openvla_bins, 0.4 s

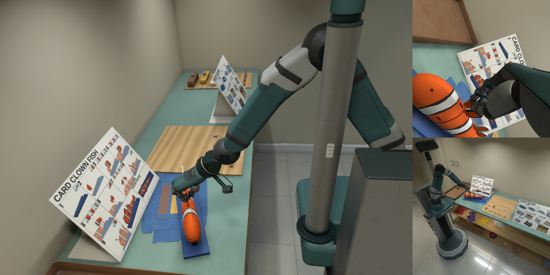R -66 188 952, -6 62 78, -98 9 -15, 0, tips 15 39 124, 24 51 126, 6 52 126. Base. Camera 1637, -9 -85 -52

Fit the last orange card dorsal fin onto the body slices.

130 135 131 127 126 137 0 128 128 128 128 128 128 128 128 128 128 128 128
